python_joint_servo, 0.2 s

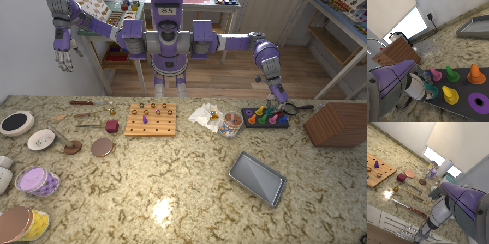R joints 110 119 -36 121 109 -86 18, 297 -437 207, 0 0 -100, 99 -12 0, 96, tips 15 -12 123, 21 106 124, 4 106 125, -13 107 122. L joints 101 94 -59 106 63 -72 53, 481 526 53, 6 2 -100, -79 -60 -6, 12, tips 15 -34 124, 24 -62 125, 6 -61 125, -10 -43 55. Torso joints 330. Base. Camera 1003 16 694, -57 6 -82, 5 100 4
right.servo_j([1.923, 2.078, -0.625, 2.112, 1.900, -1.507, 0.313])
right.gripper.move(0.096)
right.move_thumb(0.015, -0.012, 0.123)
right.move_index(0.021, 0.106, 0.124)
right.move_middle(0.004, 0.106, 0.125)
right.move_ring(-0.013, 0.107, 0.122)
left.servo_j([1.757, 1.638, -1.022, 1.850, 1.099, -1.249, 0.932])
left.gripper.move(0.012)
left.move_thumb(0.015, -0.034, 0.124)
left.move_index(0.024, -0.062, 0.125)
left.move_middle(0.006, -0.061, 0.125)
left.move_ring(-0.010, -0.043, 0.055)
torso.move(0.330)
base.move(0.000, 0.000, 0.000)

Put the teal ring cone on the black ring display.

left.servo_j([1.771, 1.631, -0.998, 1.844, 1.111, -1.282, 0.914])
left.gripper.move(0.030)
left.move_thumb(0.016, -0.023, 0.124)
left.move_index(0.023, -0.072, 0.125)
left.move_middle(0.006, -0.075, 0.125)
left.move_ring(-0.010, -0.042, 0.060)
